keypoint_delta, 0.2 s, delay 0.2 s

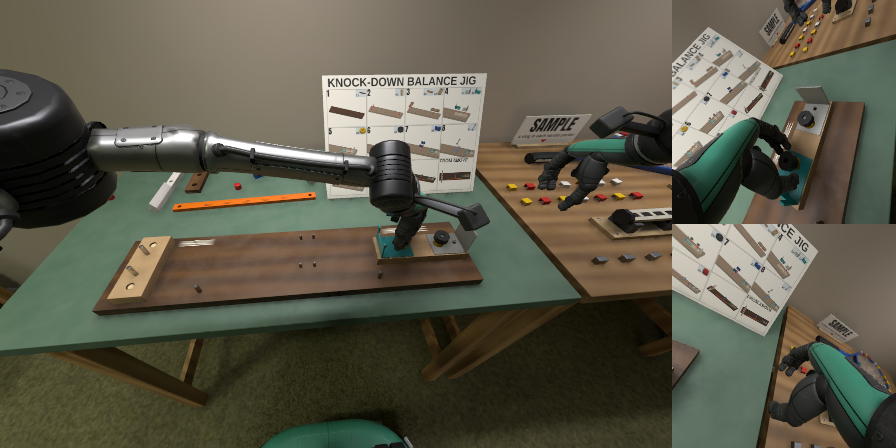R 431 289 367, 1 100 0, 12 0 99, 46, tips 15 16 124, 24 78 126, 7 77 125, -10 40 66, -21 39 59. L 140 360 316, 0 100 0, -58 0 -81, 36, tips 16 -21 125, 24 -72 126, 6 -72 125, -10 -40 66, -21 -39 59. Base. Head -5 38. Camera 434, 1 72 70, 100 -1 0

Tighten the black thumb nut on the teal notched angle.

R500500500500500496501500505t500500500i500500500m500500500r500500500l500500500 L501499500536501488463500518t500500500i500500500m500500500r500500500l500500500 B500500500
